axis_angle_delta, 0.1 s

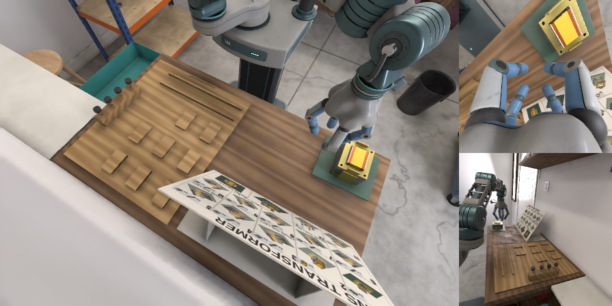R 394 413 148, 1 1 -100, 99 15 2, 47, tips 0 -32 158, 34 0 157, 0 34 157, -34 0 158. Base. Camera 758 335 617, -37 -21 -91, -51 86 1

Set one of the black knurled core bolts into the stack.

position: 1.7 -5.8 -0.1; rotation: -0.12 0.16 0.98 3.6; gripper: 3.6; thumb: 0.0 0.6 0.0; index: -0.5 0.0 0.0; middle: 0.0 -0.5 0.0; ring: 0.6 0.0 0.0
base: 0.0 0.0 0.0
